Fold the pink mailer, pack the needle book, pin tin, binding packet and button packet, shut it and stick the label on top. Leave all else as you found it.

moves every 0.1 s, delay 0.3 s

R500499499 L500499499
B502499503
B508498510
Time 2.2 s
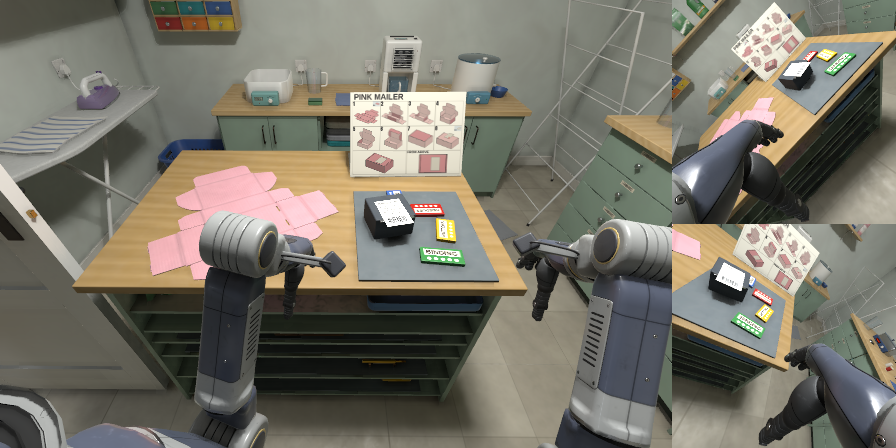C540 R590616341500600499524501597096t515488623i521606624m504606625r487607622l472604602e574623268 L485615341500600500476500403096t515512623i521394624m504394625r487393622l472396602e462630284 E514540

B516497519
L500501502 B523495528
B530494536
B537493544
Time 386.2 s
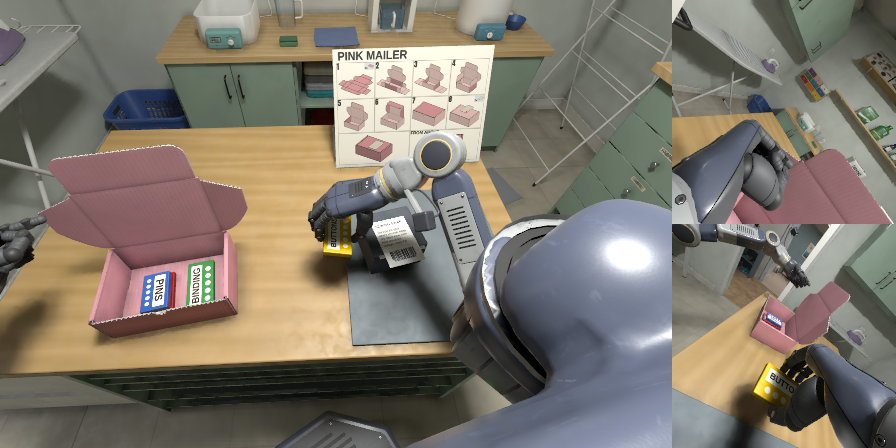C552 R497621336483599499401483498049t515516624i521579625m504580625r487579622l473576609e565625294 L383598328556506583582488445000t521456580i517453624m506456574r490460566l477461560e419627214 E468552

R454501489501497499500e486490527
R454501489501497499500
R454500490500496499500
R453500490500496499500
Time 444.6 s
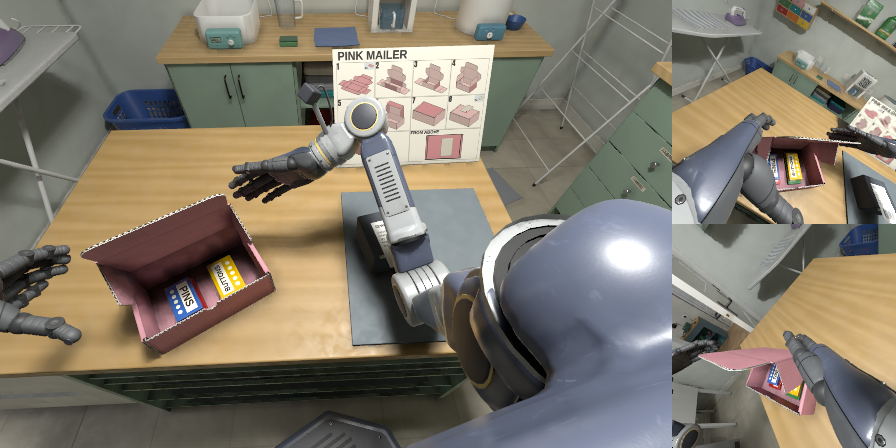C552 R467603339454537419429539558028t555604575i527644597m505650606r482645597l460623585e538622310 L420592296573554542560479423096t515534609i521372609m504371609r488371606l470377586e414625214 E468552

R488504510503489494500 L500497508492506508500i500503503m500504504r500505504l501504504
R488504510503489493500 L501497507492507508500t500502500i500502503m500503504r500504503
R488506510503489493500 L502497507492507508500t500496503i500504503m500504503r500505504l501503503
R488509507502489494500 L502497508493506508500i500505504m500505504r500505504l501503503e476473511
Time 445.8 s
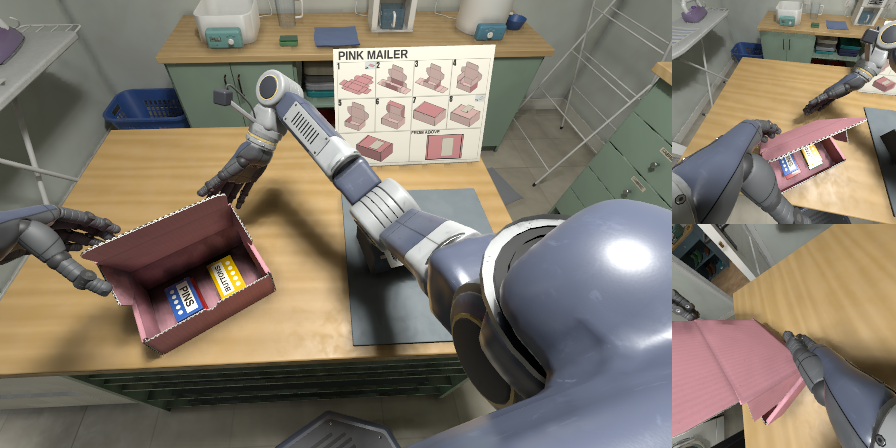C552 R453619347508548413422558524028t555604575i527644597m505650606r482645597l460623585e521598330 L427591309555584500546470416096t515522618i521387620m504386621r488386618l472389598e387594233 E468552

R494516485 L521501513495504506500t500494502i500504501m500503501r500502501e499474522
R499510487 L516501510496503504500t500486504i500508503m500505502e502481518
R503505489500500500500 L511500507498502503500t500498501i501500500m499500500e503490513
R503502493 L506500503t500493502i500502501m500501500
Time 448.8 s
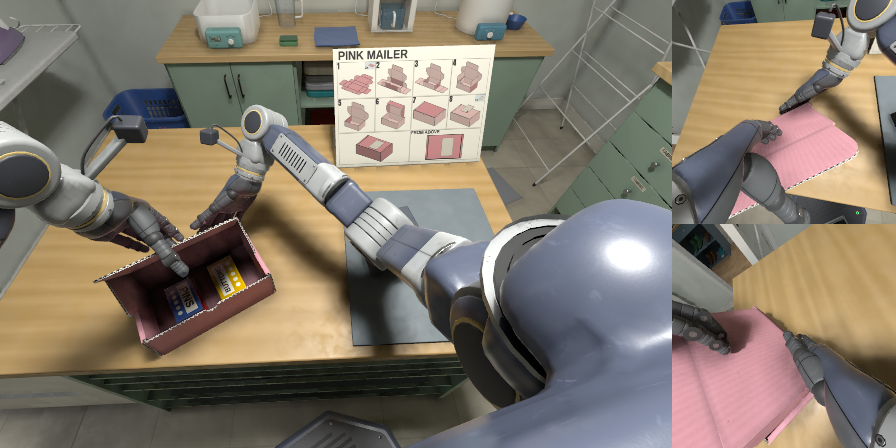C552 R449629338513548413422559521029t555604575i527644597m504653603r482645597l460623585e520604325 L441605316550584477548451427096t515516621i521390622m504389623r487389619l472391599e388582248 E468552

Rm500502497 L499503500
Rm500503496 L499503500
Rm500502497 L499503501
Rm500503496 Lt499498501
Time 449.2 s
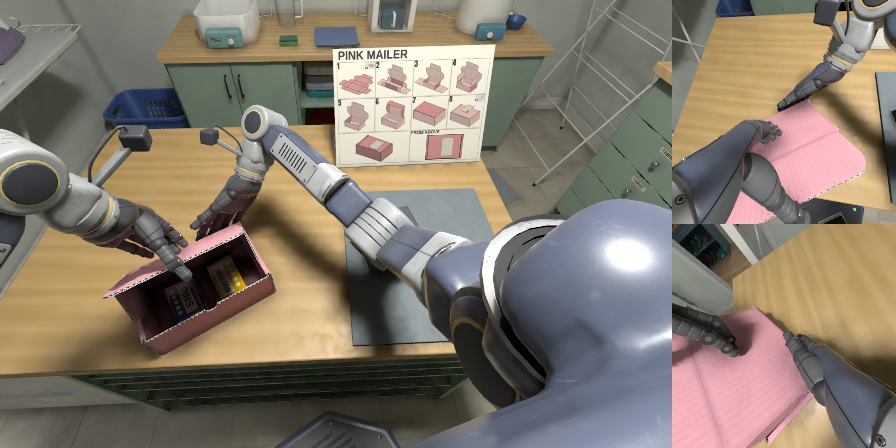C552 R449629338513548413422559521029t555604575i527644597m504652604r482645597l460623585e520604325 L441607316551583477547450427096t515517620i521390622m504389623r487389619l472391599e388584247 E468552

Rm500502497 Lm499501500
Rm500503496
Lt499495502m499501501
Lt499494502
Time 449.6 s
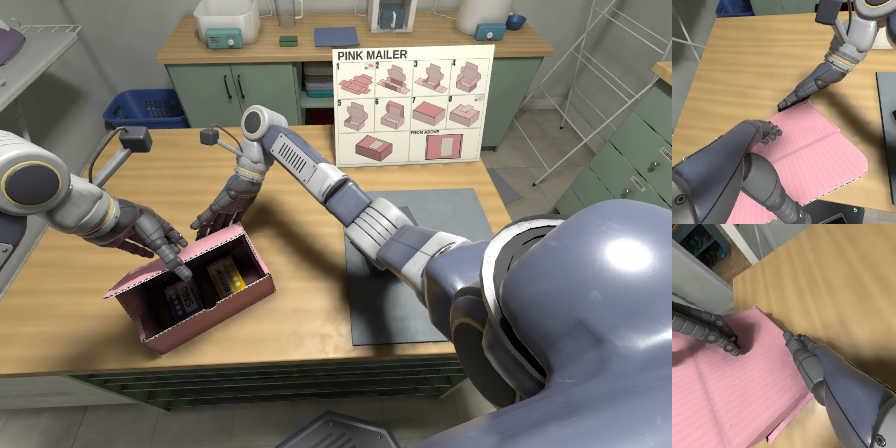C552 R449629338513548413422559521029t555604575i527644597m504652605r482645597l460623585e520604325 L440607316551583477547450427096t515520620i521390622m504389623r487389619l472391599e388584248 E468552

L500502500500500500500
L500502500502500501500t499493502r500499500
L500503499503500502500t499493502
Rm500501498 L501502499503500502500t499493502
Rm500502497 L501502499504499503500t499493502
L501503499504499503500m500501500r500501500
Rm500502496 L500503499504500503500t499495502
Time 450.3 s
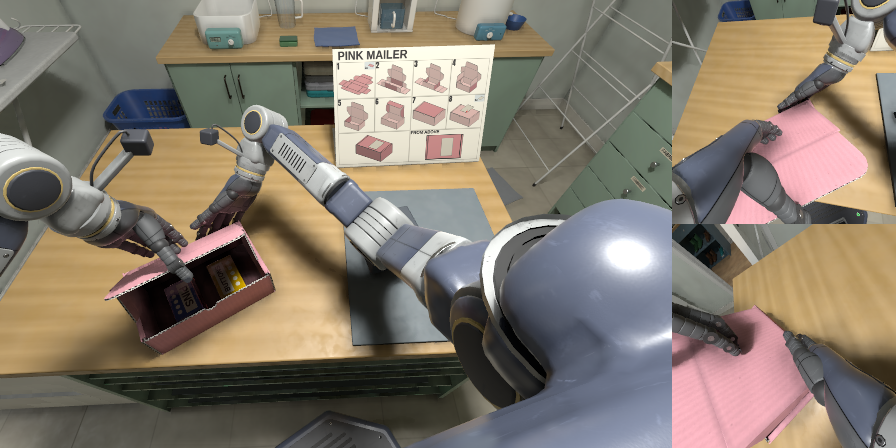C552 R449629338513548413422559521029t555604575i527644597m504652604r482645597l460623585e520604325 L441608316549585479548454425096t516517620i521390622m504389624r487388619l472391599e388584246 E468552

Rm500502496 L500502499505500503500m500500499
Rm500502496 L500503499505500503500
Rm500502496 L501503500505500503500
Rm500502495 L500503500505499503500t499494502
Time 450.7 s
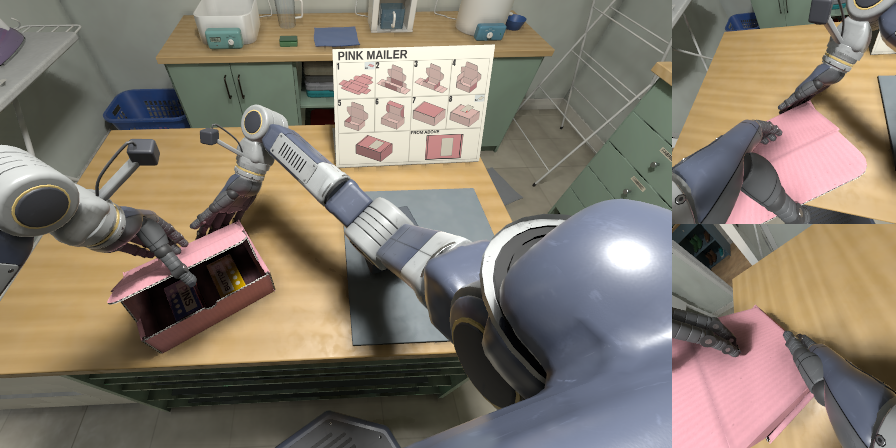C552 R449628338512548413422559521029t555604575i527644597m504652604r482645597l460623585e520604326 L441609316545588484550460423096t515516621i521390622m504390624r487389619l472391599e388586245 E468552

L500504500504499503500e498500495
L500504500505500503500t500493502
Rm500500501 L500503500506500504500
Rm500497504 L501504499506499504500
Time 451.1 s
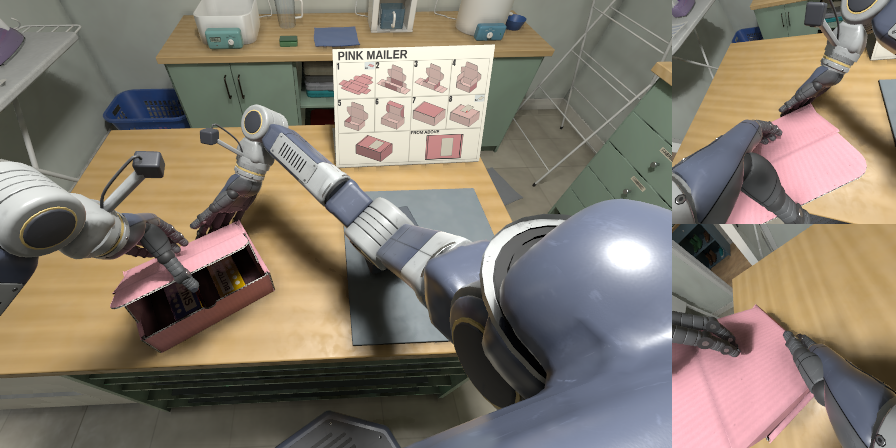C552 R449628338512548413422559522030t555604575i527644596m504654602r482645597l460623585e520604326 L441610316542590490552468421096t514517620i521390622m504390623r487389619l472391599e387586243 E468552

Ri501498502m500498504 L501504500506499504500
Rm500499501 L500505500507500505500
Ri501497503m501499501 L499505501507499505500
Rm501500501r500500501 L500506501507499504500t502494502
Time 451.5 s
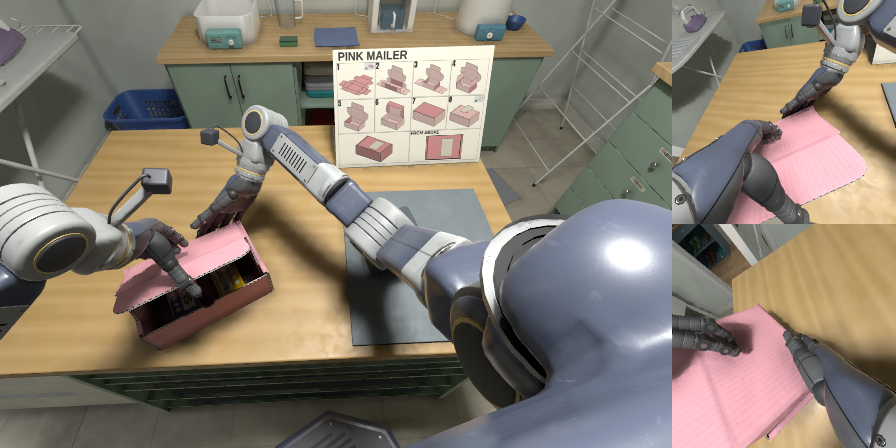C552 R449629339512548413422559522030t555604575i526645595m504653602r482645597l460624584e520604326 L442612315537593498553477418096t514516621i521390622m504390623r487389619l472391599e387588240 E468552

Rm501499501 L500506501507499505500
Rl501498502 L499504502506499504500
Rm500499501r500500499 L499502503t502493503
Rr501500500
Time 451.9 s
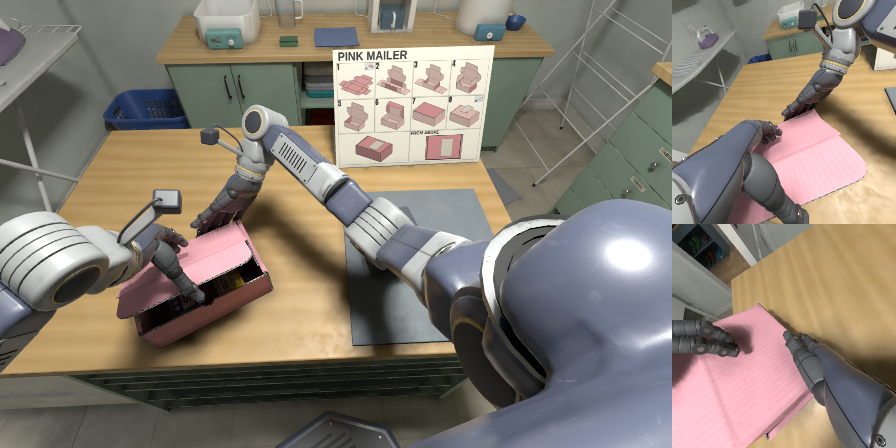C552 R449629339512549413422559522031t555604575i526645594m504654601r482646596l460624584e520604326 L442614315531595506554488417096t514516620i521390622m504390623r487389619l472391599e387591238 E468552

Ri502496505m500499502l501497503 Lt502492503
Rr501499501
R502500496
R502500495i502495507m501500500r500499501
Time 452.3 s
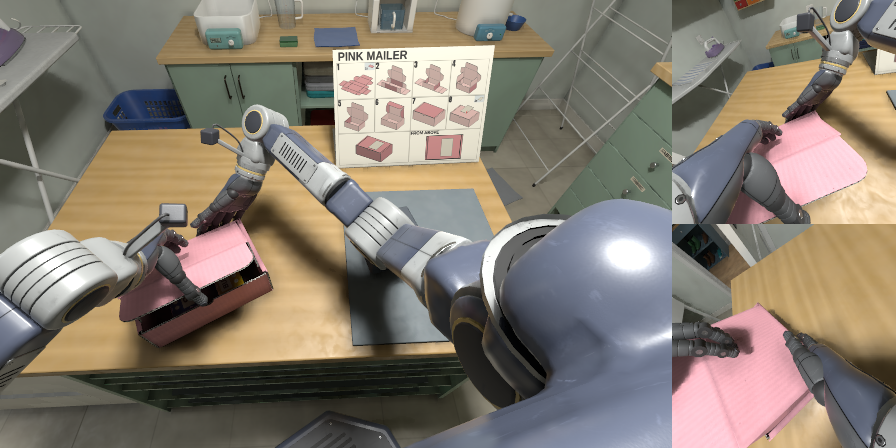C552 R449629339511549413422559523031t555604575i526645594m504654601r482646596l460624584e520604326 L442614315529595510554492416096t514520620i521390622m504390623r487389619l472391599e387591237 E468552

R503500494i502494507m500500499l502497503 L498502503t502489504
Ri502494507 L498502504
R503501493i502495506m500499501r499499501 L498502505
R504500493i502494507m500498503 L497503506
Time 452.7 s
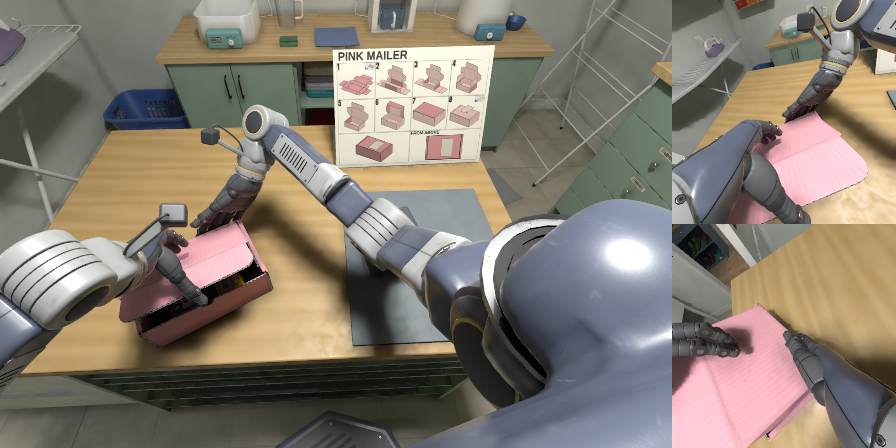C552 R449629339511549413422558523031t555604575i527646594m505655601r483646596l460624584e520605325 L442614315529595510554492416096t515520619i521390622m504390623r487389619l472391599e387591236 E468552

R504500493i502494507r499498502 L497503506
Rm500497504 L496503506
Ri502493508m500498503l501496505 L496503507
Ri502492509m500498502r500497503 L496503507
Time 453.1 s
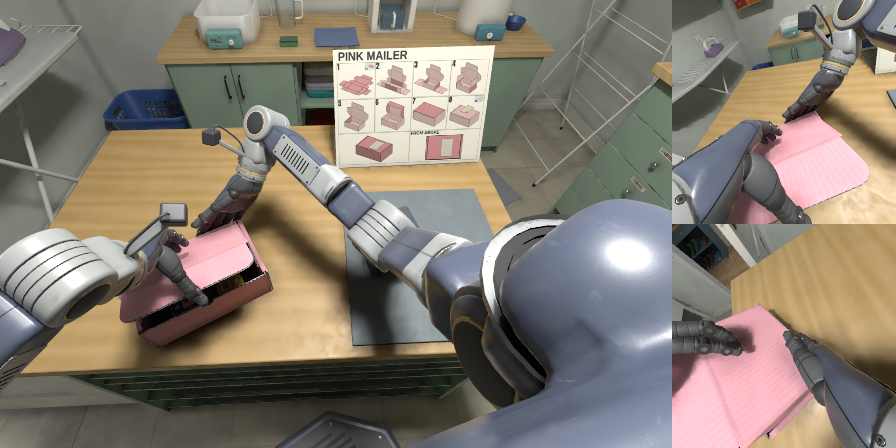C552 R450629339510549414422558524032t555604575i527647593m504655600r482646596l460624583e521605325 L441615316529595509554492416096t515523618i521390622m504390623r487389619l472391599e387592237 E468552

Rl501496506
Ri502491510m500496504l501496506 L497502506t501484506
Ri502490510m500496504r501497503l501496506
R503501492i502490510l501497504 L498502504
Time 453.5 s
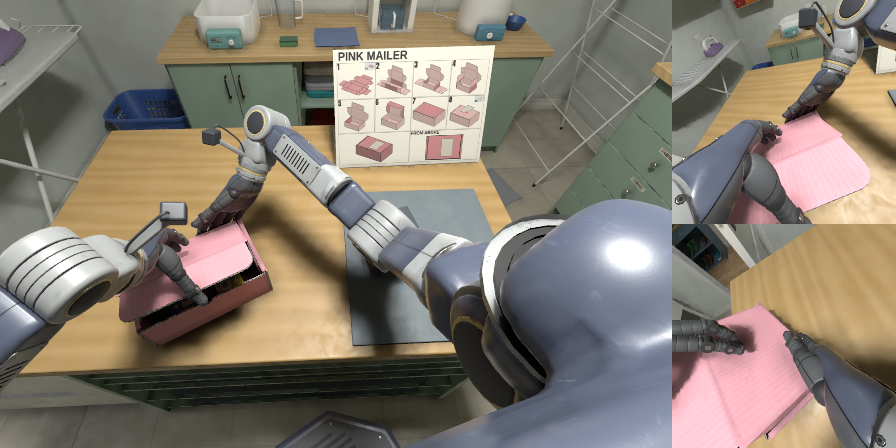C552 R449629339510550414422558524032t555604575i527646594m504655600r482645597l460623584e521605325 L441615317530595509554491416096t515524617i521390622m504390623r487389619l472391599e387592237 E468552

Rm501498501r500501499l501497503 Lt501491503m500499500l500503502
Rm501499499r500502498l500499501 Li500502501m500502501l500505503
Rm501500498 Lt500493502i500503501m500503501r500502501
Rm500501497r500501499l499501498 Lt501492503m500502501r500501500
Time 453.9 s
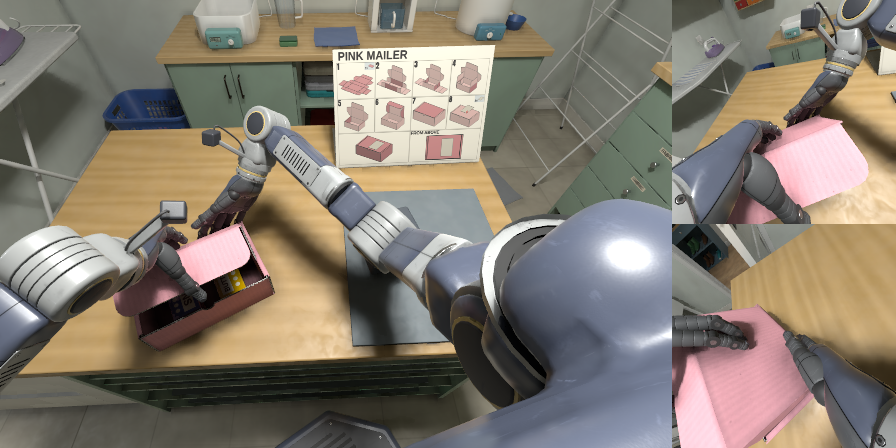C552 R450629338511549414422558524027t555604575i527641599m504651606r483642599l461620589e521606324 L440616318529595510554493416096t515518620i521390622m504389623r488388619l472392600e387592236 E468552

Ri501495505m500502496l499502498
Rm500503494l499502497 Lm500502500
Ri501496504m500504493l500502498
Ri501496504m500505492l500502497 L500501500500500500500
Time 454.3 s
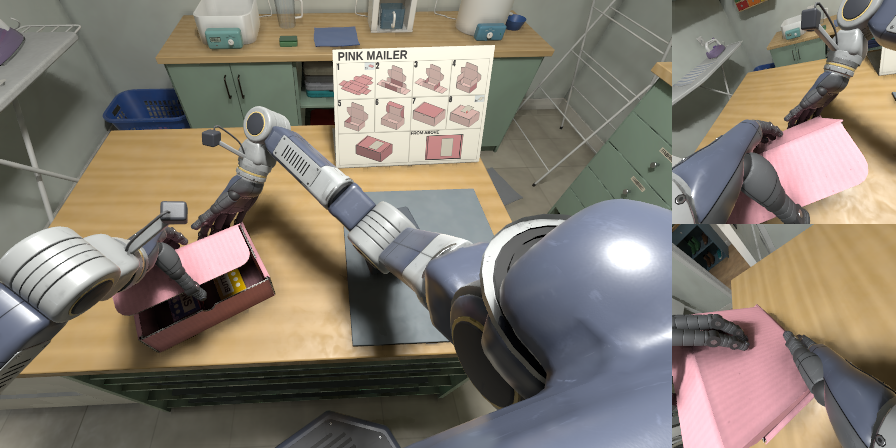C552 R450629338511549413422558523027t555604575i527641599m504650606r482645597l460621588e521606324 L440616318528595511555493417096t514517620i521393623m504389623r488388618l472396602e387592236 E468552

Ri501496504m500502498l500502497 L500503500500501501500t501495501
Ri501496504m500498503 L500505500501502502500t501496501i500499500e498498500
Ri501497504m500498504 L500506500501502503500t500497501e498498499
Ri501497504 L500506501501503503500t499497501i500501500m500503501
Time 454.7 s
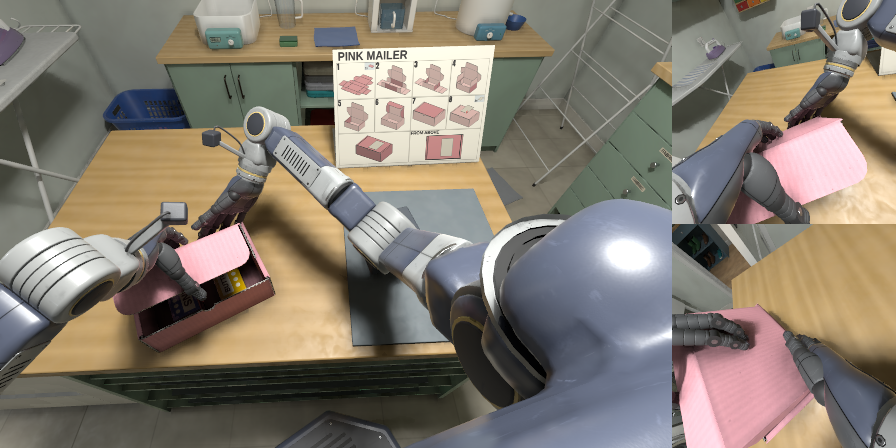C552 R450629338511548413422559523030t555604575i527642598m504656598r482645597l460622587e521606324 L440616318528595511554494416096t515515621i521393623m504389622r488387618l472396602e387592236 E468552

Ri501497504 L501507501501503503500i500501500
Ri501495505 L500507500501503503500t498497500m500502501
Ri500494505l499502497 L500507500501502503500t498498500m500503501
Ri500494506l499502496 L499507501501501503500
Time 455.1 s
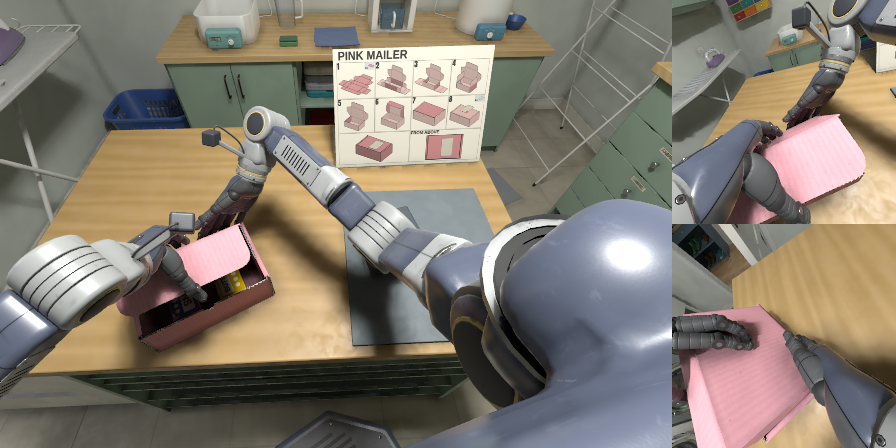C552 R450629337511548413422559522030t555604575i527643598m504654602r482645597l461622587e521606325 L440618318523597512550499414096t516514621i521392622m504389622r488388618l472396602e387591236 E468552

Ri500497502l499502497 L499506501501501503500t498498501
Rl500499500 L499507501500500503500
Ri500498502 L499507501500500502500t497497501r500501501
Ri500496504l500502498 L499507502500500502500i500502501
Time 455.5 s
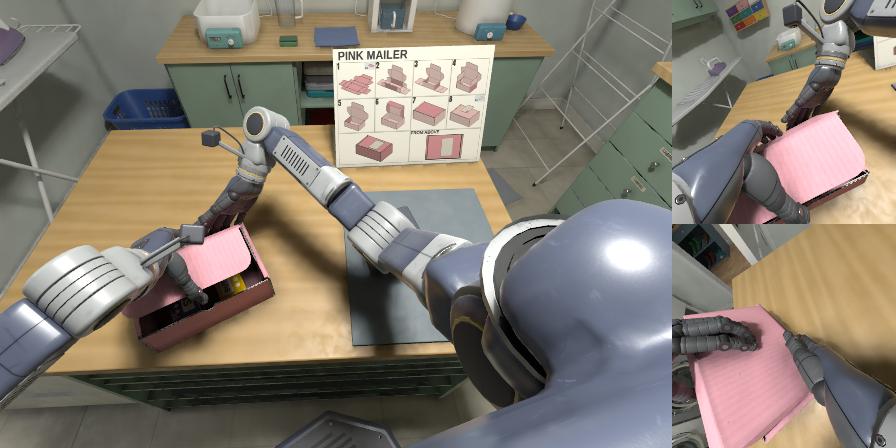C552 R450629337512548413422559522029t555604575i527642598m504654602r482645597l460621587e521606324 L439620319518597514548504413096t516515621i521392622m504389622r488388618l472396602e387592235 E468552

L499507502500500503500r500502501
Ri500497503 L499507501500500502500t499498500r500503501
Ri500497504l500502497 L499507501500500502500t500498500m499502501
Rl500502497 L499507501499499502500t501499500i500501500r500501501
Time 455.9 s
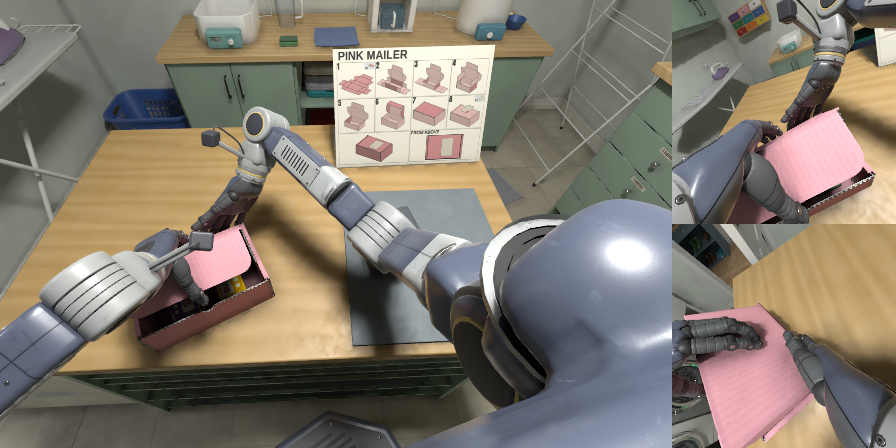C552 R450629337512548413422559522029t555604575i527642598m504654602r482645597l460622586e521606325 L439623320513598516548508413096t514514622i521392622m504389622r488389619l472396602e387592236 E468552

Ri500497503 L499507502499499502500i500502500m499503501
Ri500498502l499502498 L498507502i500502501m500504501r500502501
L498507502499500501500t500498501r500503501
L499507502499500502500i500503501r500503501
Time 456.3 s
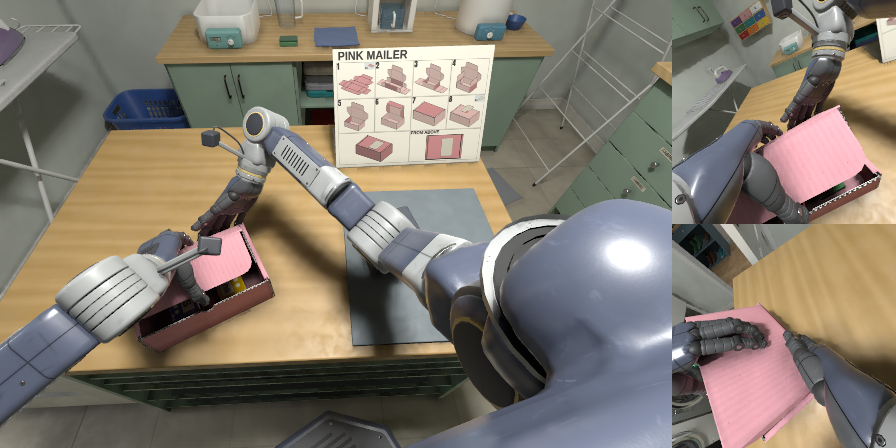C552 R450629337512548413422559522029t555604575i527643598m504654602r482645597l461622586e521606325 L438625321510598516548510413096t515514621i521391622m504389623r488389620l472396602e388593237 E468552

Rl500501499 L500506501
Ri500498502 L500505501m500502501
L500504500499499500500
Lt500499500i500502501
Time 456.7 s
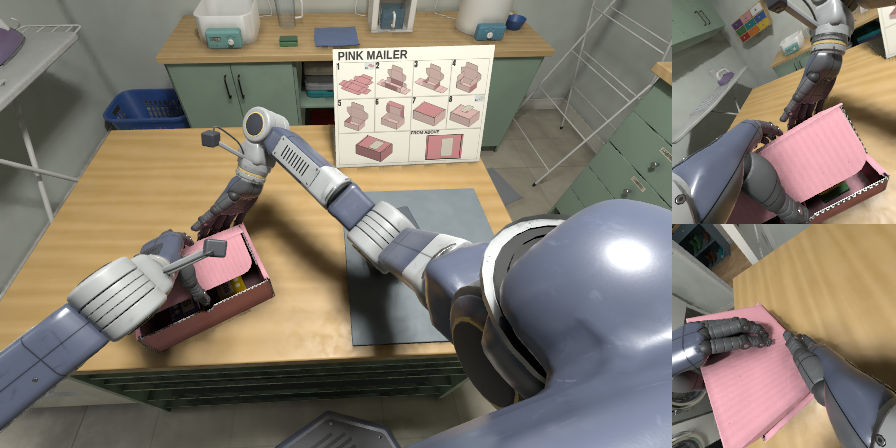C552 R450629337512548413422559522029t555604575i527643597m504654602r482645597l460624584e521606325 L437627322507598517548511413096t515513622i521392622m504390623r488390620l472396602e388593237 E468552

Ri500498503 Li499501501r500501500
Lt500501500
hold
R501498499i500498502 Lt501501500i500501500m500501501r499500500
R501494501i500499501 Lt501500500i500500499
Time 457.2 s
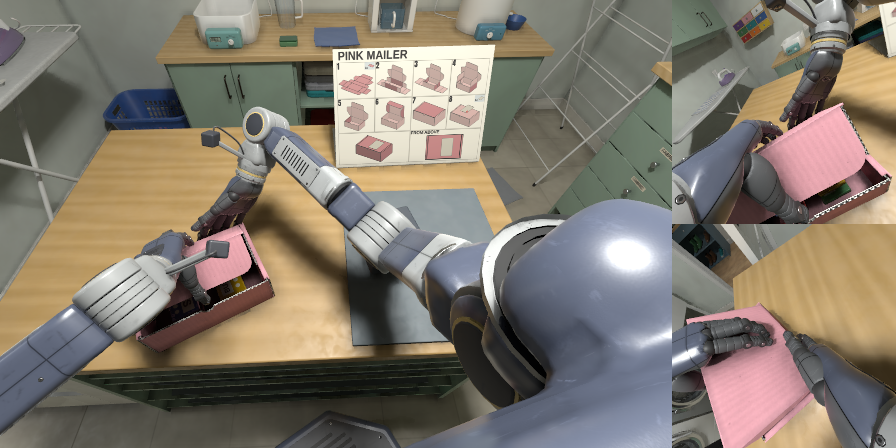C552 R450629337512548413422559522030t555604575i527643597m504654602r482645597l460624584e521606324 L437627322507598517548512413096t515513622i521391622m504389623r488390620l472396602e388594237 E468552

R501489504 Lm500501500r500499500
R502484506500499500500i501499501 Lt501501500
R504482507501497501500i500500499 Lt501500500m499502500
R506483507504494503500i500501499 Lt500496501i500503502m499504501r500502501
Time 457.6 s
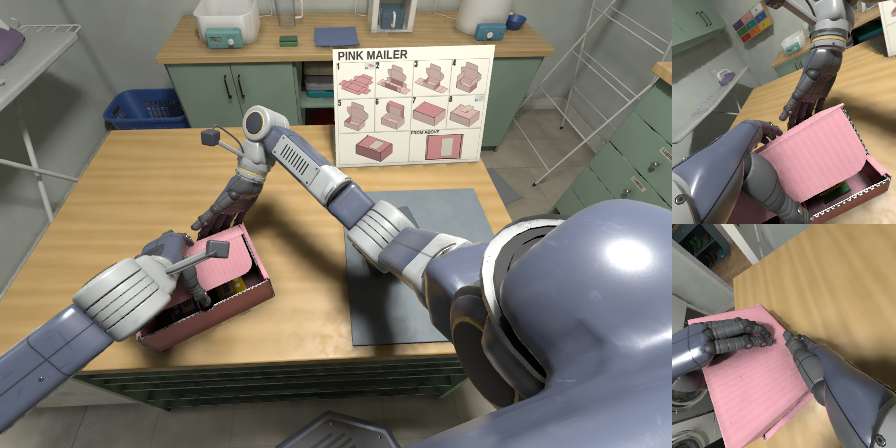C552 R450627338512548413422559521029t555604575i526643598m504654602r482645597l460624584e520604325 L437627322507598517548511413096t515516621i521391622m504388623r488389619l472396602e389594237 E468552

R509486506505492504500 Lt500494502
R510487505506491504500 Li500504502r500503501
R511487505506490505500 Lt500496501m500503501
R511488504506490505500 Lt500498501i500502501
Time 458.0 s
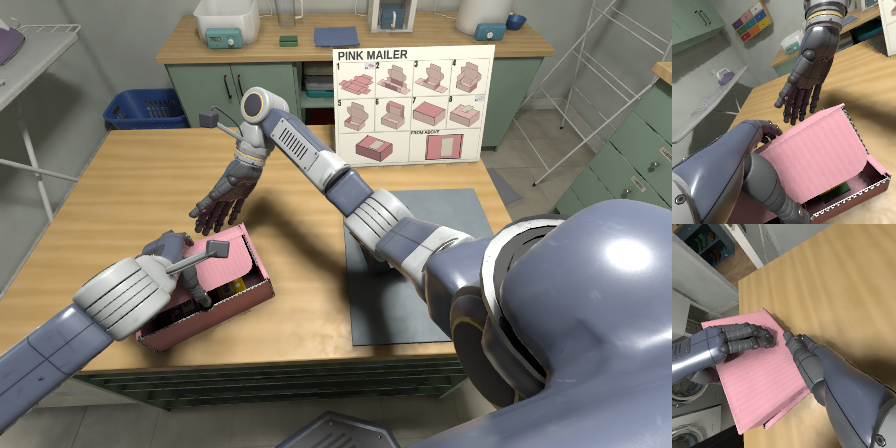C552 R452620341516551416419556518029t555604575i527643597m504654602r482645597l460624584e520600328 L437627322507598516548511413096t515516621i521391622m504388622r488388619l472396602e389594237 E468552

R510489503506490505500e505490507 Lt500499500m500502501r500501500
R508489501506490505500e507489509 Li499501500
R508489498506490504500e509490508 Lt501499500i499500500
R508490496506490504500e509492507 Lm500501500r500500499
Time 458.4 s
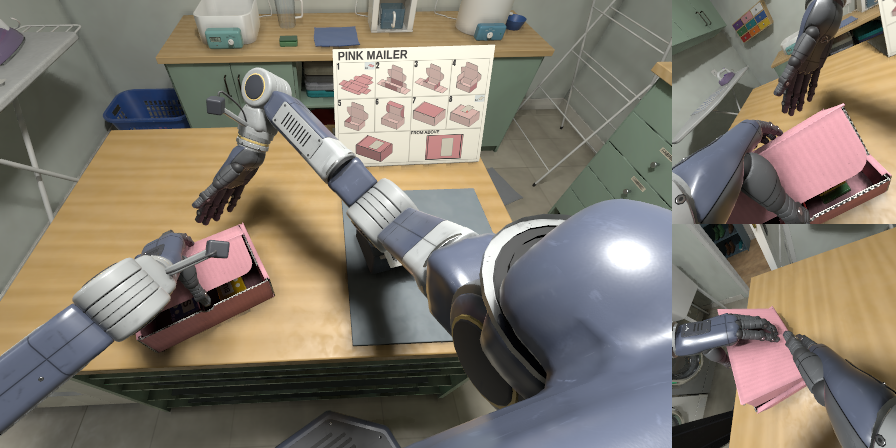C552 R457615344524560424413549511030t555604575i527643597m504654602r482645597l460624584e522597331 L437627322507598517548511413096t515516621i521391622m504389623r488389620l472396602e389594237 E468552

R507491497506490505500e510491507 Li500501500m499502500
R507491496506490505500e510491507 Lt500499500r500499500
R508491496506490505500e510491506 Lm499503501r500498500e499496502
R508493494505490505500e511492506 Lt500497501i500504501m500504501r500499500
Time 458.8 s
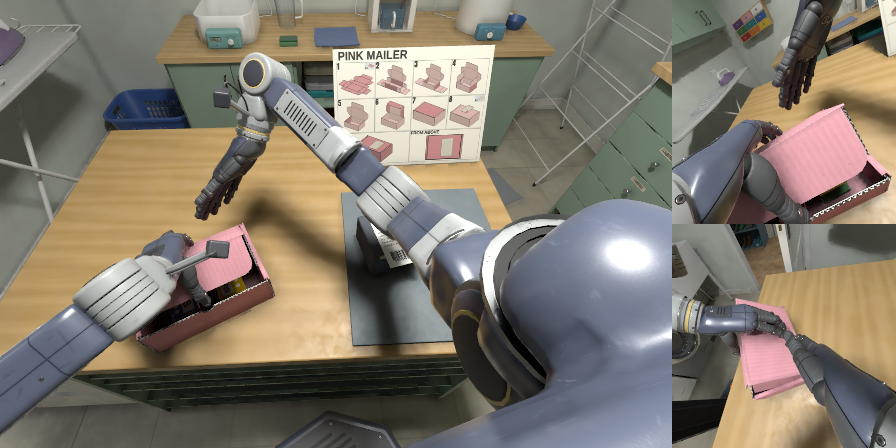C552 R461611344531569435409542501030t555604575i527643597m504654602r482645597l460624584e526593334 L437627322507598516548511413096t515516621i521390622m504388623r488389619l472396602e389594237 E468552

R508495492505490505500e513493505 Lt500496502i500505502r500502501
R508497489506490505500e514495503
R508500487506491504500e515497502 Lm500504501
R508503486505492504500e515498502 Lt500496501
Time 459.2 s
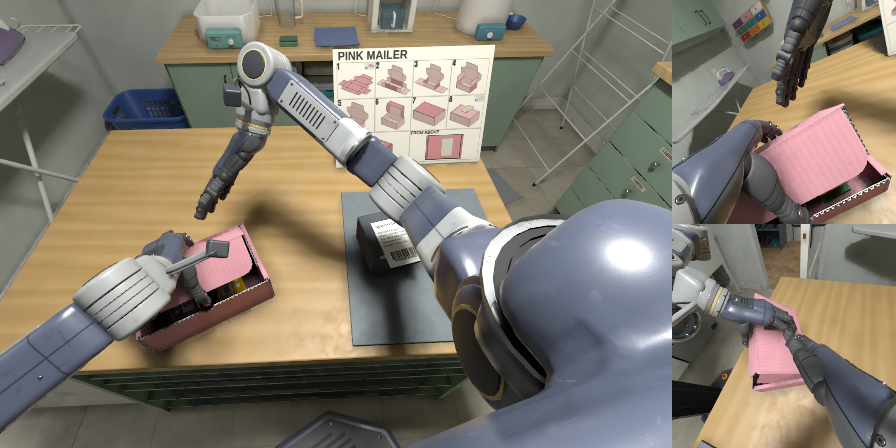C552 R464608342535577446407535490030t555604575i527643597m504654602r482645597l460624584e532590337 L437627322507598516548511413096t515515621i521391622m504388622r488387619l472396602e388593237 E468552

R507504487504493503500e514498502 Li500503501m499503501r500502501
R506505489502496502500e511499501 Lt500498500
R504505492e507500500 Li500502501m499502501
hold
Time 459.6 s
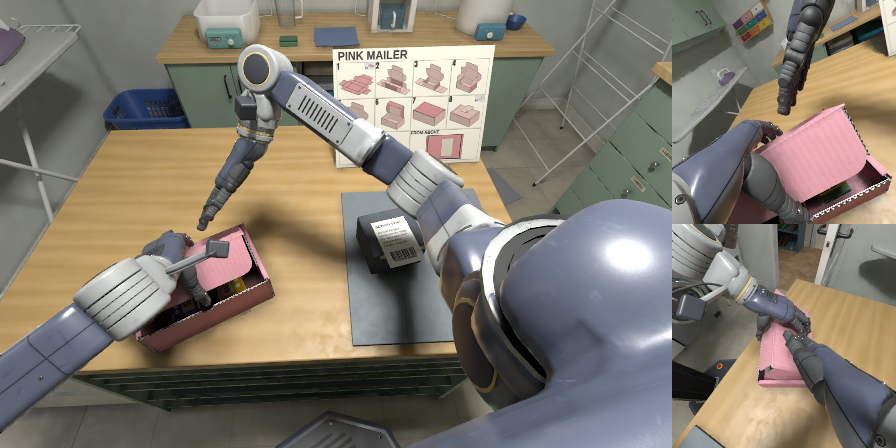C552 R467609337536584459407530480030t555604575i527643597m504654602r482645597l460624584e539589338 L437627322507598517548511413096t515515621i521391622m504389622r488389619l472396602e388593237 E468552

R500501498 Lm500504501
Li500503501
hold
hold
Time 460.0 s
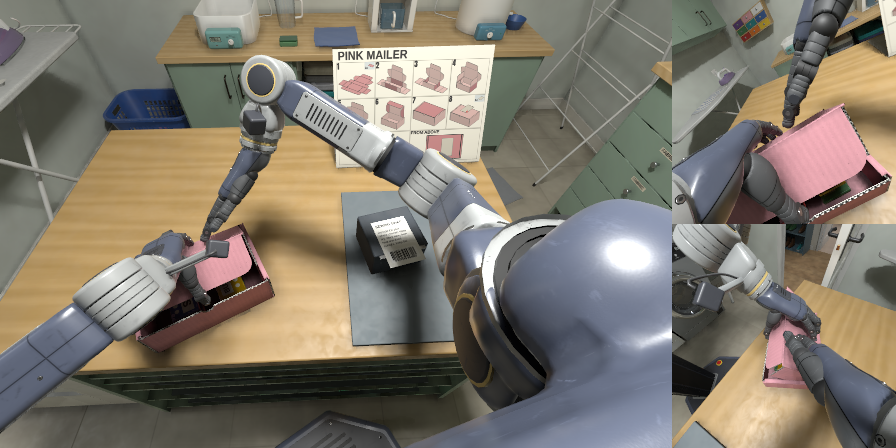C552 R468611335536584460407529478030t555604575i527643597m504654602r482645597l460624584e541589337 L437627322507598517548511413096t515514621i521391622m504389623r488389620l472396602e388593237 E468552

R501500498 L501502499
R502501498 L500503499
R502503497501500500500 L500504500500500500500
R502504497502499501500 L500505500i500503501
R502504497503499502500 L500505500500500500500t500498501
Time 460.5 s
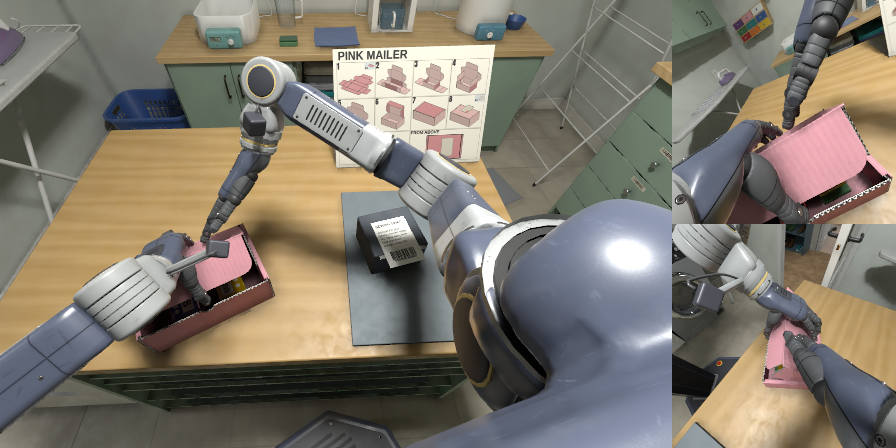C552 R469611334536584460407529478030t555604575i527643597m504654602r482645597l460624584e541589337 L437627322507598517548511413096t515514621i521391622m504389623r488389620l472396602e388593237 E468552

R502504497504499503500i500500499m500501498 L500506500500500500500i500503501
R502504496504499503500 L500505500500500500500
R502504496503499502500m500500499 L500505500t500498500m499502501
R502505496503499502500i500499501m500499501 Lt500500499i500501500
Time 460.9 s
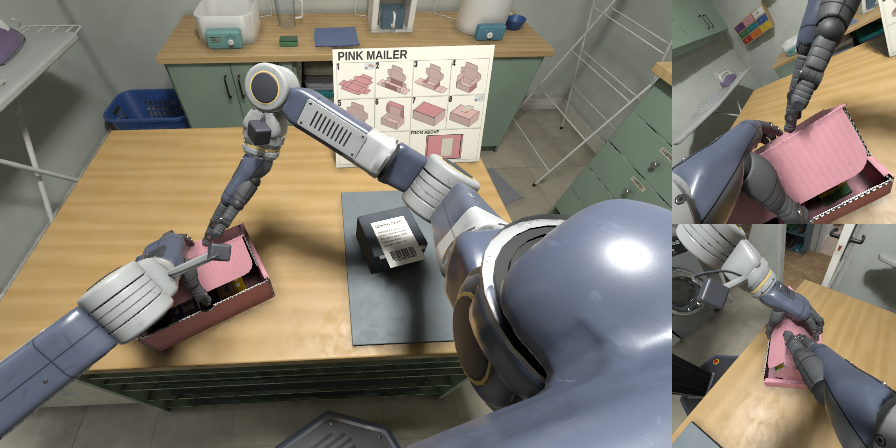C552 R469613334534587464406527478030t555604575i527644597m504654602r482645597l460624584e543591336 L437629323506598519548514413096t515514621i521392622m504390623r488389620l472396602e388594237 E468552

R502505496503499502500 Lt500501500m500501501
R503505496504499502500i501499502 Lm500503501
R503506497504498501500m501498502 L500502499t500495502i500503501m500504501
R502506497504498501500m501498503 Lr500501500
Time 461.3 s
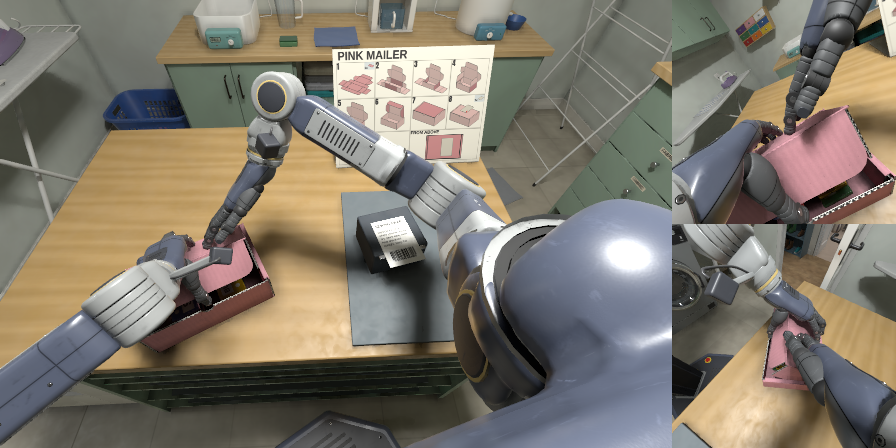C552 R470615333530590469405524479030t555604575i526644595m504654600r482645597l460624584e546594335 L437629323505598520548515413096t515516621i521391622m504389623r488389620l472396602e388594236 E468552

R502506496504498502500i501498503 Lm500503501
R503506496503498501500 Lt500498501
R502506496503498501500m501497503 Lt500499500i499501501m500502501
R502506496504498501500i501499502m501498503 Lr500499500
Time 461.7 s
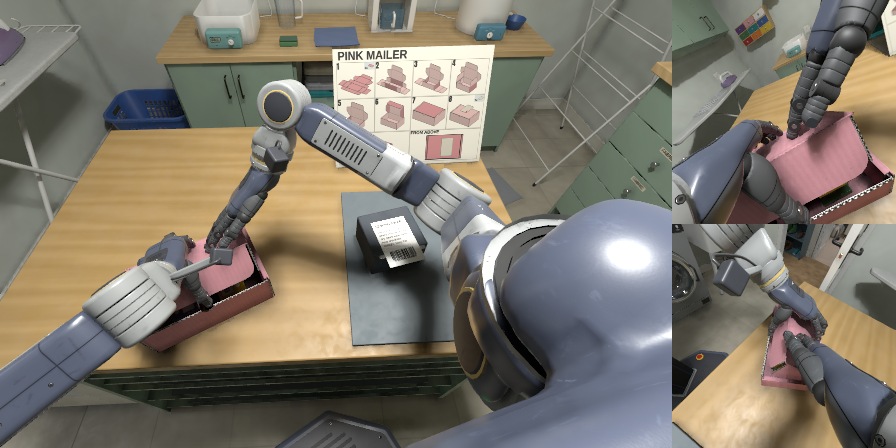C552 R471617332527593475405522479031t555604575i527645595m504654601r482645597l460624584e549596333 L437630322505598519548514413096t515514622i521392622m504389623r488390620l472396602e388595236 E468552

R503506496504498501500i501498502m501497503 Lt500499500i500499500m500501500r499500500
R502506497504498500500i501497503
R502506497504499500500i502498502 Li500498499r500501500
R503506497503499501500i502498502 Lt499500500
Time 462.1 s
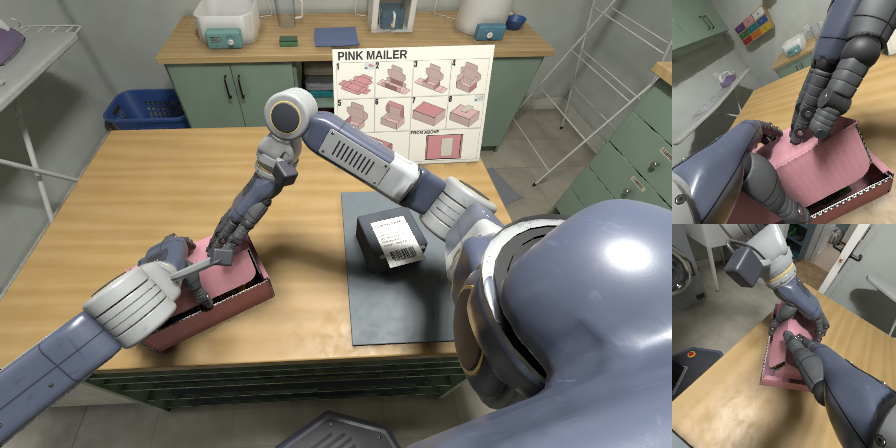C552 R471619331524595480404519479030t555604575i526644596m504654602r482645597l460624584e551599331 L437630322506598519548514413096t515515621i521392623m504390623r488389620l472396602e388595236 E468552

R503505497503498500500i502499500 Lt500499500
R502504498502498500500 Lt500499500r500499500
Ri502500499
Ri502500499m502499501 Lt500498501i500501500
